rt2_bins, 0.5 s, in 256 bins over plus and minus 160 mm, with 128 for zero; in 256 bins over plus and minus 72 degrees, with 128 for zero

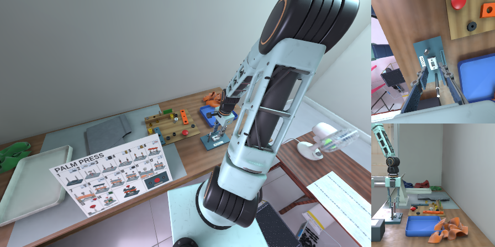R 389 -170 102, 1 0 -100, 98 20 1, 34. Base. Camera -5 119 736, 62 -13 -78, -21 -98 0

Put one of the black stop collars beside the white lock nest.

0 137 154 186 128 128 128 193 128 128 128
